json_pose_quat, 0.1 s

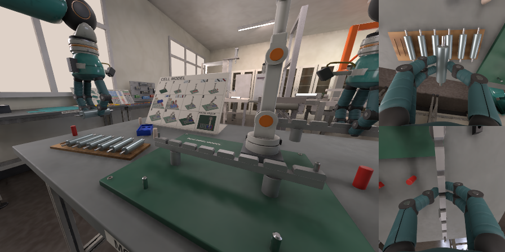R 452 -377 86, 6 -3 -100, 86 -50 6, 6, tips 0 -12 144, 12 11 146, -12 11 146. L 567 257 110, 1 1 -100, -35 -94 -1, 16, tips 0 17 144, 12 -16 146, -12 -16 146. Base. Head -2 15. Camera 191 -3 163, 97 -3 -26, -3 -100 0
{"right": {"position": [0.452, -0.377, 0.086], "rotation": [0.027, 0.866, 0.499, 0.018], "gripper": 0.006, "thumb": [0.000, -0.012, 0.144], "index": [0.012, 0.011, 0.146], "middle": [-0.012, 0.011, 0.146]}, "left": {"position": [0.567, 0.257, 0.110], "rotation": [0.006, -0.984, 0.180, -0.002], "gripper": 0.016, "thumb": [0.000, 0.017, 0.144], "index": [0.012, -0.016, 0.146], "middle": [-0.012, -0.016, 0.146]}, "base": [0.000, 0.000, 0.000], "head": [-0.032, 0.260]}

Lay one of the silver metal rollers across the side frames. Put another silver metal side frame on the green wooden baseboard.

{"right": {"position": [0.390, -0.382, 0.101], "rotation": [0.023, 0.866, 0.499, 0.015], "gripper": 0.000, "thumb": [0.000, 0.010, 0.132], "index": [0.012, -0.007, 0.138], "middle": [-0.012, -0.007, 0.138]}, "left": {"position": [0.547, 0.205, 0.107], "rotation": [0.001, -0.981, 0.193, 0.002], "gripper": 0.001, "thumb": [0.000, 0.000, 0.137], "index": [0.012, -0.001, 0.140], "middle": [-0.012, -0.002, 0.141]}}
